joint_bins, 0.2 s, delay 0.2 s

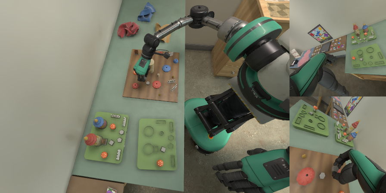R joints 31 76 -17 104 88 -61 -18, 516 -360 104, -1 -1 -100, 83 55 -1, 14, tips 16 31 124, 24 61 125, 7 59 126, -10 42 56, -22 42 51. L joints 100 47 -45 123 75 -115 62, 438 152 361, 0 0 -100, -100 0 0, 96, tips 15 12 123, 21 -106 124, 4 -106 125, -13 -107 122, -28 -104 102. Torso joints 187. Base. Camera 655 30 797, -12 -37 -92, -92 39 -3

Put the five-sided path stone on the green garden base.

146 106 115 128 123 114 117 0 128 128 128 128 128 128 128 128 128 128 128 128 128 128 128 128 128 128 128 128 128 128 255 128 128 128 128 128 128 128 128 128 128 128 128 128 128 128 128 128 128 128
